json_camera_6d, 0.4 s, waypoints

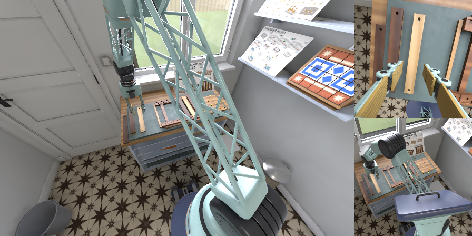R -294 -50 896, 0 68 73, 95 -23 22, 56. Camera 749, 0 -68 -74
{"arm": {"position": [-0.294, -0.050, 0.896], "rotation": [-0.316, -0.697, 0.643, 0.949, -0.231, 0.216], "gripper": 0.056}}

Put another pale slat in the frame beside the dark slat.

{"arm": {"position": [-0.299, -0.010, 0.964], "rotation": [-0.316, -0.696, 0.645, 0.949, -0.230, 0.217], "gripper": 0.056}}
